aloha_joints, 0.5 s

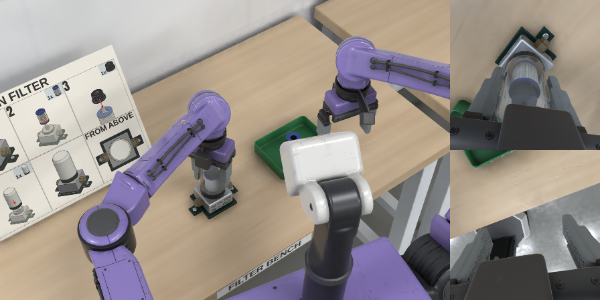R joints 162 45 23 108 -21 -92 57, 459 -297 203, 0 0 -100, 0 -100 0, 94. L joints 91 6 92 66 -52 -114 -132, 552 -28 88, 0 0 -100, 77 64 0, 56. Torso joints 655. Base. Camera -368 321 1300, 61 -25 -75, -40 -92 -2
[1.595, 0.106, 1.612, 1.155, -0.910, -1.982, -2.311, 0.59, 2.832, 0.781, 0.408, 1.881, -0.375, -1.610, 0.997, 1.00, 0.655, 0.000, 0.000, 0.000]

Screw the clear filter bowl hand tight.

[1.598, 0.103, 1.612, 1.150, -0.907, -1.983, -2.313, 0.74, 2.832, 0.781, 0.408, 1.882, -0.375, -1.610, 0.997, 1.00, 0.655, 0.000, 0.000, 0.000]
